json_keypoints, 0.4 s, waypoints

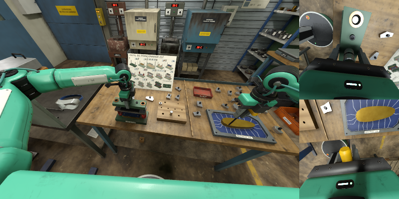R 437 -412 217, 0 0 -100, -2 -100 0, 19. L 546 150 154, -1 0 -100, 99 -10 -1, 56. Base. Head 3 46. Camera 139 3 614, 69 4 -72, 5 -100 0
{"right": {"points": [437.4, -411.9, 337.3, 437.8, -392.4, 217.4, 437.2, -431.0, 217.3]}, "left": {"points": [547.8, 150.4, 273.7, 583.9, 146.6, 153.2, 508.3, 154.1, 154.2]}, "base": [0.0, 0.0, 0.000], "head": [0.051, 0.798]}

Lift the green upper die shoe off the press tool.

{"right": {"points": [436.0, -411.7, 337.8, 436.4, -395.8, 217.9, 435.9, -427.1, 217.8]}, "left": {"points": [547.0, 150.8, 305.9, 578.7, 147.5, 185.6, 513.4, 154.0, 186.1]}, "base": [0.0, 0.1, 0.000], "head": [0.053, 0.798]}
